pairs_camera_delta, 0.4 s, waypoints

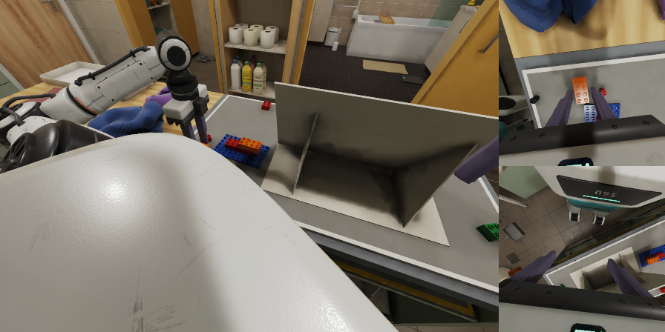R 208 41 95, 0 66 75, -58 -62 54, 128. L -153 -63 563, 0 66 75, 32 -72 62, 46. Base. Head 54 49. Camera 415, 0 -66 -75

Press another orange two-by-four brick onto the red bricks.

R: position x=+1 y=+1 z=-1 rotation rx=+0.0 ry=+0.1 rz=+0.1 | L: position x=+0 y=+2 z=+2 rotation rx=+0.0 ry=+0.3 rz=+0.2 grip=-40 | head pan=-0.1 tilt=+0.0
